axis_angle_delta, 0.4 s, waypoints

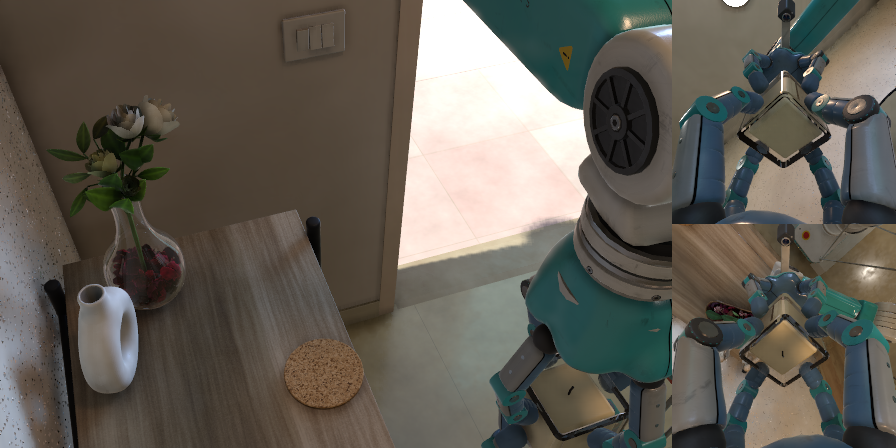R 345 -61 393, 0 1 -100, -3 100 1, 48, tips 0 -31 122, 31 0 122, 0 30 122, -30 0 122. L 345 -60 352, 0 0 100, 0 -100 0, 47, tips 0 31 123, 31 0 123, 0 -30 123, -30 0 123. Camera 550 101 774, -22 -65 -73, -95 32 0

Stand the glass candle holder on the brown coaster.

right position: 0.0 -0.1 0.0; rotation: -0.70 0.71 0.07 0.1; gripper: 3.3; thumb: 0.0 1.1 -0.4; index: -1.8 0.0 -0.6; middle: 0.0 -1.8 -0.7; ring: 1.8 0.0 -0.6
left position: 0.0 0.0 0.0; rotation: -0.95 -0.30 -0.13 0.1; gripper: 5.2; thumb: 0.0 0.3 0.0; index: 0.3 0.0 0.0; middle: 0.0 -0.3 0.0; ring: -0.3 0.0 0.0
